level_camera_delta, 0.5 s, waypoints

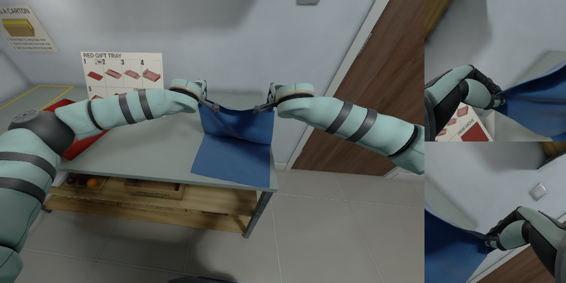R 193 324 484, 6 89 46, 12 -46 88, 0, tips 13 30 106, 18 40 105, 3 39 106. L -41 324 514, 6 88 46, -12 47 -88, 0, tips 13 -30 105, 18 -42 105, 4 -42 106. Base. Head 8 36. Camera 1311, -2 73 68, 100 3 0

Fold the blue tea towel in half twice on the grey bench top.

R504498552491499501500t501518495i498490496m501495498 L504498550491500501501t501484494i499509496m500506497 B500500500
